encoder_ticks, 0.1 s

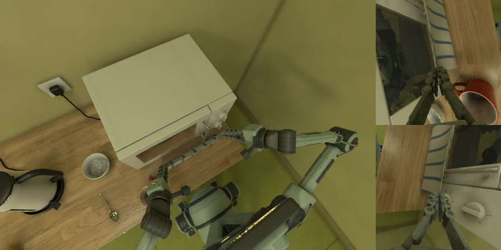R joints 130 66 -82 128 -74 83 -27, 449 -164 138, 57 29 -77, 81 0 59, 2. L joints -6 130 47 127 -59 57 -32, 450 125 137, 56 -30 -77, -81 0 -59, 2. Torso joints 230. Camera 348 107 824, 29 -21 -93, -50 -86 4
3525,2795,1115,3500,1204,2989,1738,2,1977,3522,2583,3498,1379,2692,1682,2,230

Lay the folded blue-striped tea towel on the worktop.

3512,2811,1114,3535,1227,2996,1760,0,1981,3508,2571,3537,1388,2692,1701,0,230
